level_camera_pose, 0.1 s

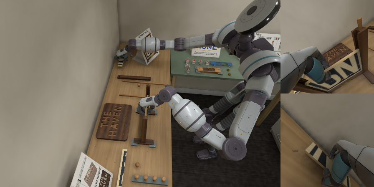R -163 1214 1633, 2 96 28, -100 -1 9, 23, tips 24 27 134, 25 87 135, 9 55 79. L 63 1030 817, -2 100 2, 99 2 -13, 7, tips 21 -44 153, 29 -71 154, 6 -71 154. Base. Camera 1994, 2 72 69, 100 -2 0
R459803658502596528400499509023t500500500i500500500m500500500 L516758454498600502599502487007t500500500i500500500m500500500 B500500500

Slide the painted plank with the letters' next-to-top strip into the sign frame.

R459801658502596528400500509008t501510496i502488496m500500499 L516758454498600502599502487000t501485495i500511496m500504498
